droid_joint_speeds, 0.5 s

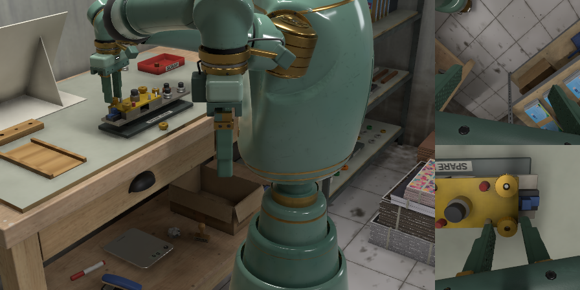R joints 110 23 -110 96 -105 88 -114, 484 -88 106, 0 1 -100, 39 92 1, 33. L joints 112 15 67 111 24 128 3, 184 577 276, 0 0 -100, 0 100 0, 110. Torso joints 330. Base. Camera 181 1317 638, 2 -90 -43, -100 -1 -1

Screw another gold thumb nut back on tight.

[0.07, -0.01, -0.08, 0.01, 0.08, -0.08, -1.45, 0.88, 0.00, 0.00, 0.00, 0.00, 0.00, 0.00, 0.00, 0.00, 0.000, 0.000, 0.000, 0.000]
